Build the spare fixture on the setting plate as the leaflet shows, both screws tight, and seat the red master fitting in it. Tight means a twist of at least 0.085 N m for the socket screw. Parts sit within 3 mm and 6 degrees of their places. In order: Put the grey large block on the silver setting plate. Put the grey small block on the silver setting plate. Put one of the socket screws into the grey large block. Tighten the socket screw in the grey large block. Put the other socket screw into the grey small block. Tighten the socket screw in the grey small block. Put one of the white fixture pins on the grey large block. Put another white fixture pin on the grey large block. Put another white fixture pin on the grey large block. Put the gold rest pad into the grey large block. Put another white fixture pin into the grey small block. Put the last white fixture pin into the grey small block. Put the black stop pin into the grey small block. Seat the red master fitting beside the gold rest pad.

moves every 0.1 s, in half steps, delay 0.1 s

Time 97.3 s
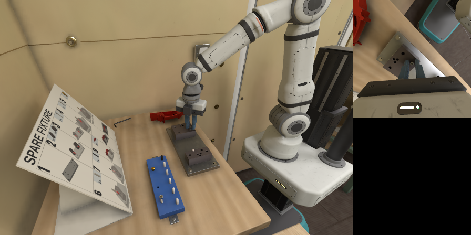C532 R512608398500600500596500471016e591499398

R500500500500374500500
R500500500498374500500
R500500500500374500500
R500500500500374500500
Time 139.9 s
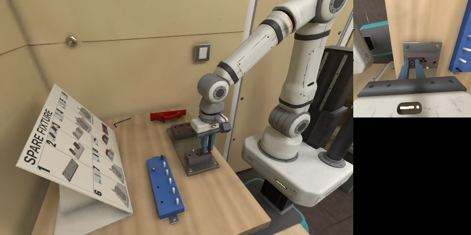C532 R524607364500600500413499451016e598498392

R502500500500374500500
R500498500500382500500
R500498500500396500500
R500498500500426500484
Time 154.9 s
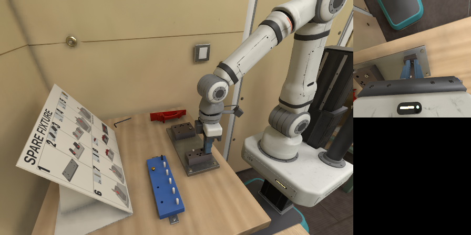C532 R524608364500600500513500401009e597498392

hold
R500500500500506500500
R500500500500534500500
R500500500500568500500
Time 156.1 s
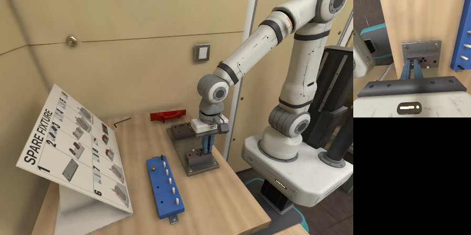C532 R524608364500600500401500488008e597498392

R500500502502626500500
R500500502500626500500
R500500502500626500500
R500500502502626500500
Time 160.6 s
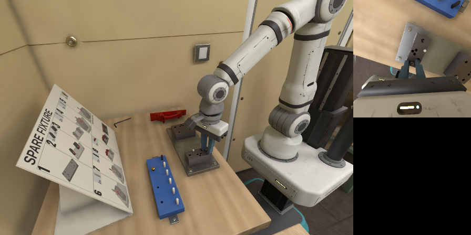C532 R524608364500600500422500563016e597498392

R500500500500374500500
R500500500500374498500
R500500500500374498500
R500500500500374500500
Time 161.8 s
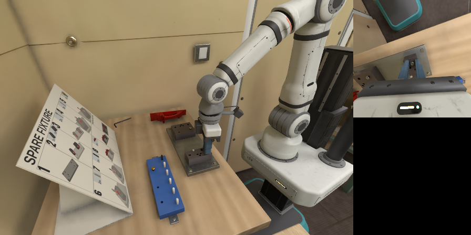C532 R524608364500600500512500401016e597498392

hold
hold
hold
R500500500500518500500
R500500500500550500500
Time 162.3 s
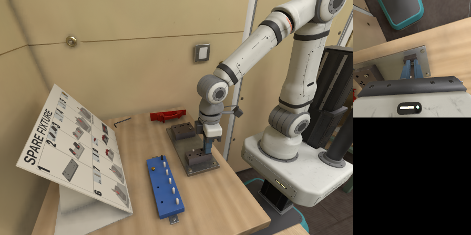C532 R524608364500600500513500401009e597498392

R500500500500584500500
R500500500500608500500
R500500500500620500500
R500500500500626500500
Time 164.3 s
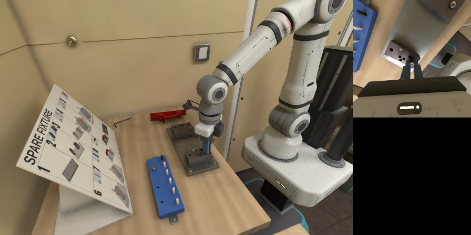C532 R524608364501600500572499569009e597498392

R500500500500626500500
R500500500500624502500
R500500500502624500500
R500500500502626500500
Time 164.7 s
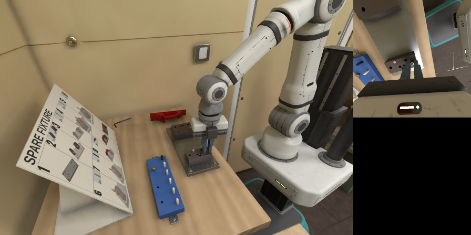C532 R524608364500600500600500501009e597498392

R500500500500618500500
R500500500500604502500
R500500500500574500500
R500500500502538500500
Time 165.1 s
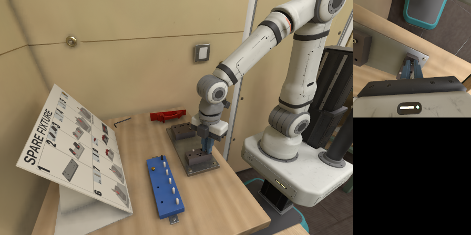C532 R524608364500600499570499428009e597498392

hold
hold
hold
R500500500500500500510
R500500500500500500507
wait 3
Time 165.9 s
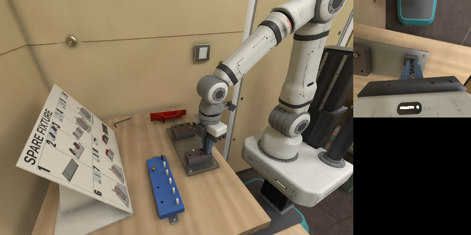C532 R524608364500600500557500418009e597498392

hold
hold
hold
R500500500500482500500
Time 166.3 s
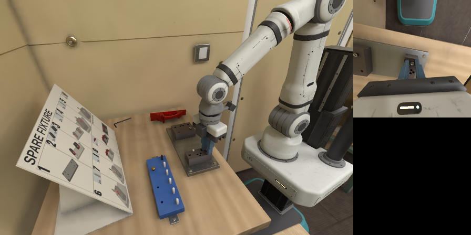C532 R524608364500600500557500418016e597498392

R500500500500450500500
R500498500498418500500
R500498500498394500500
R500498502500382500500
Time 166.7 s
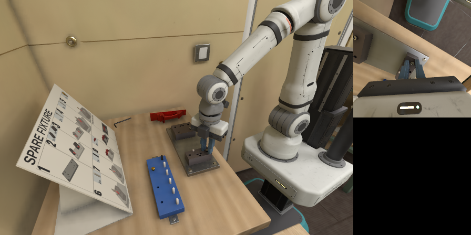C532 R524608364500600499589500455016e597498392

R500500500500376500500
R500500500500376500500
R500500500500376498500
R500500500500376498500
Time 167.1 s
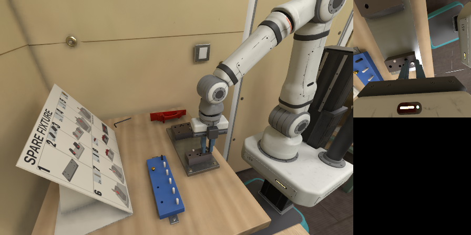C532 R524608364500600500593500537016e597498392

R500500500498376500500
R500500500498376500500
R502498502500376500500
R500500500500376500500
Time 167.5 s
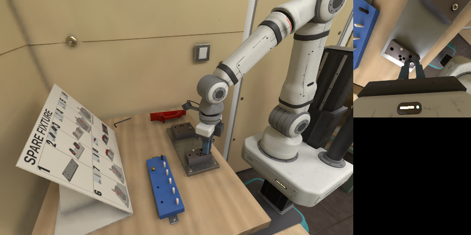C532 R524608364500600500532500595016e597498392

R500500500500376500500
R500500500500376500500
R500498500500376500500
R500498500500378498500
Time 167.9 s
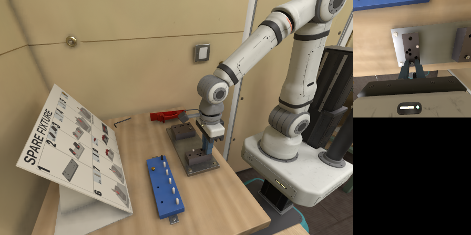C532 R524608364500600500459500591016e597498392

R500500500500378498500
R500500500500376500500
R500500500498376500500
R500498500498384500500
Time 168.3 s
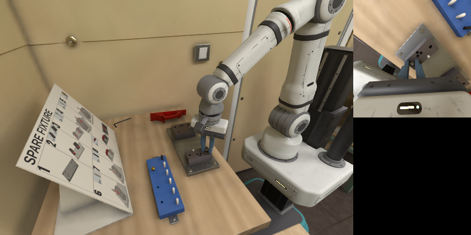C532 R524608364500600500402500519016e597498392

R500500500500398500500
R500500500500426500484
R500500500500462500500
hold
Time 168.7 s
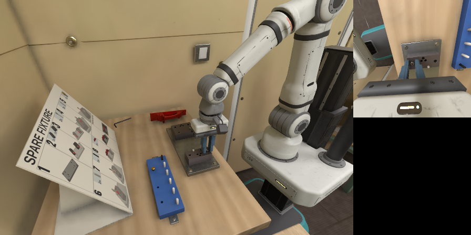C532 R524608364500600500405500468011e597498392

hold
hold
hold
R500500500500518500500
R500500500500550500500
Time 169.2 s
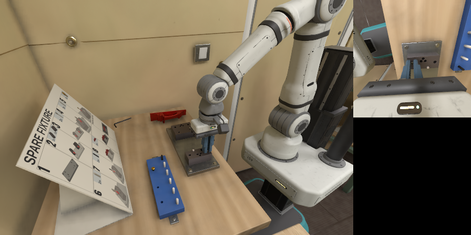C532 R524608364500600500406500467008e597498392

R500500500500584500500
R500500500502606500500
R500500502502618500500
R500500502502622500500
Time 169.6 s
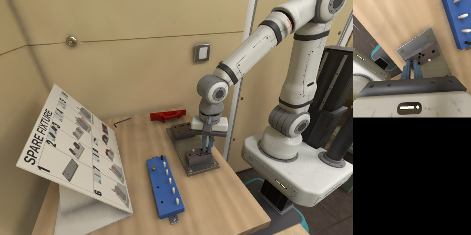C532 R524608364500600500407500536008e597498392

R500500502500624502500
R500500502500624502500
R500500502500624500500
R500500502502624500500
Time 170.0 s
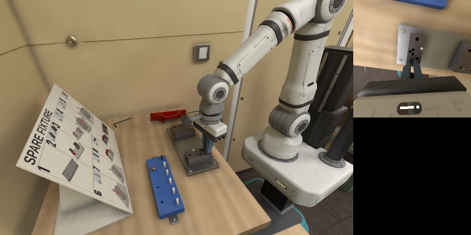C532 R524608364500600500466500594008e597498392

R500500502502624500500
R500500500500624500500
R500500500500624500500
R500500500500624500500
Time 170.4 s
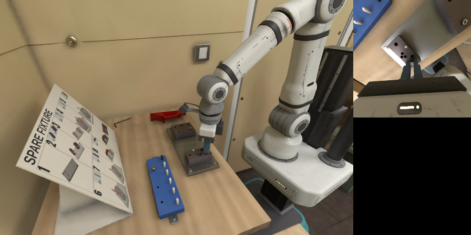C532 R524608364500600500549500587008e597498392

R500500500500624500500
R500500500500624500500
R500500500502624500500
R500500500502624500500
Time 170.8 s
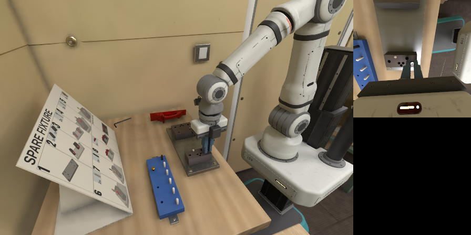C532 R524608364500600500598500521009e597498392

R500500500500624500500
R500500500500626500500
R500500502500618500500
R500500500502602500500
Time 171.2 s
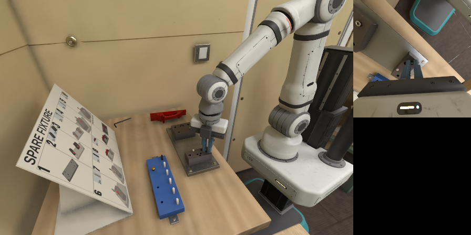C532 R524608364500600499581499441008e597498392

R500500500502574500500
R500500500500538500500
hold
R500500500500502500500
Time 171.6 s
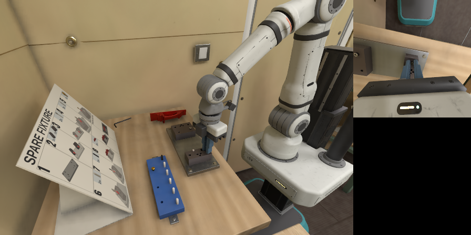C532 R524608364500600500557500418009e597498392

hold
hold
R500500500500500500512
hold
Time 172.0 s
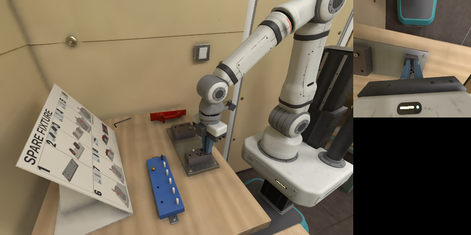C532 R524608364500600500557500418008e597498392

hold
hold
R500498500
R500488500
R498474500500498500500
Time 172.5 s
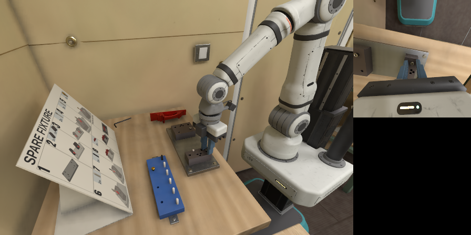C532 R524608364500600500557500418020e597498392

R484460497500484500500
R465454490500466500500
R441468481500442500500
R423486476500424500500
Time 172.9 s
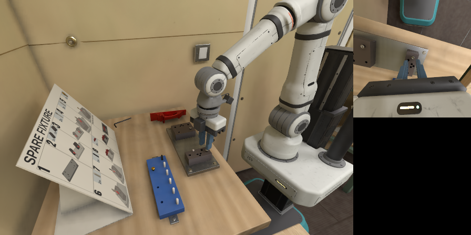C532 R521601363500600500566500424020e598497392

R410502473500414500500
R408506473498410500500
R410506473498410500500
R414506475500414500500
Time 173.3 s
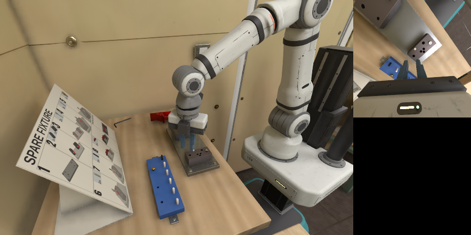C532 R502600357500600500598500479020e580502386

R427508476500426500500
R443512481500442500500
R463520488498462502500
R480526495498478502500
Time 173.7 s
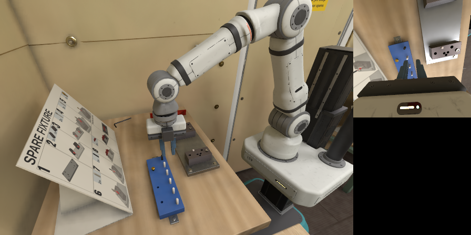C532 R490602353501600500597499522020e570506383

R492522498
R498512500500498500500
R500506500
hold
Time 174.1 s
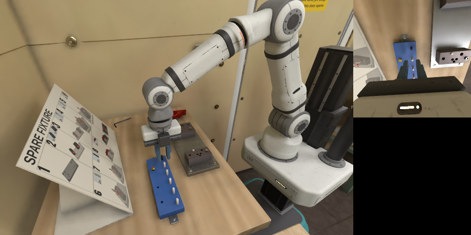C532 R487606352500600500595500532020e567508382

hold
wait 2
R500510500
R502520500
R502528500
